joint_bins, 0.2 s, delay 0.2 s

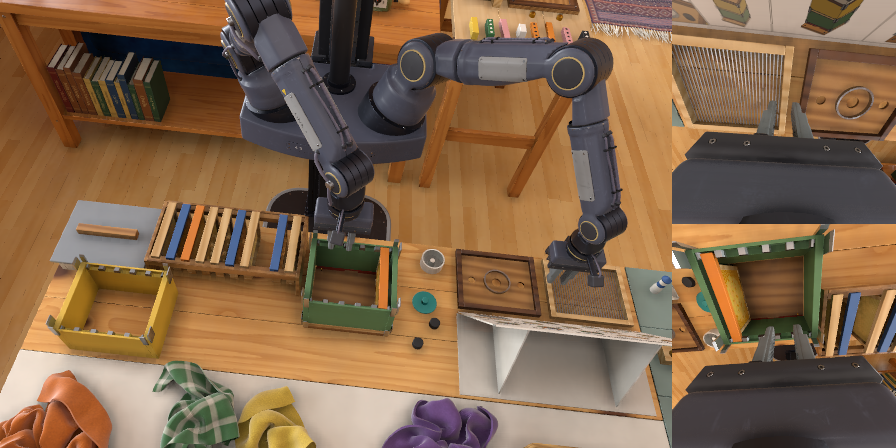R joints -33 54 -1 86 -20 52 46, 454 50 189, 1 0 -100, 0 -100 0, 26. L joints 45 48 -3 77 -18 42 -34, 400 566 59, 0 0 -100, 0 -100 0, 21. Torso joints 567. Camera 1058 41 1122, -57 -1 -82, -9 99 6

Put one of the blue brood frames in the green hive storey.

141 113 123 153 124 114 117 61 128 128 128 128 128 128 128 72 128
